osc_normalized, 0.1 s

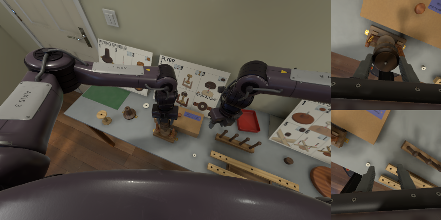R 396 -216 216, 0 0 -100, 26 -97 0, 44. L 422 19 172, 0 0 -100, -5 -100 0, 52. Base. Head 3 57. Camera 126 2 749, 54 3 -84, 5 -100 0

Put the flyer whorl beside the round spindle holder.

[0.000, 0.000, 0.000, 0.000, 0.000, 0.000, 0.21, 0.000, 0.000, 0.000, 0.000, 0.000, 0.000, 0.23, 0.000, 0.000, 0.000, 0.000, 0.000]
